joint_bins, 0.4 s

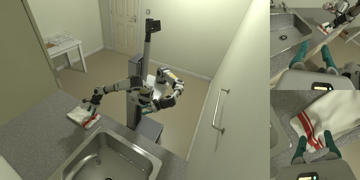R joints 81 38 -66 110 78 48 98, -240 -555 972, -15 -50 -85, -96 27 0, 48. L joints -33 84 103 59 143 -59 -56, 156 -417 1113, -72 -60 -35, -65 76 4, 36. Torso joints 621. Camera 415 -995 1837, -38 66 -65, 85 52 3

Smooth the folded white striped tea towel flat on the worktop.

137 129 141 130 135 120 119 170 128 128 128 128 128 128 128 127 129
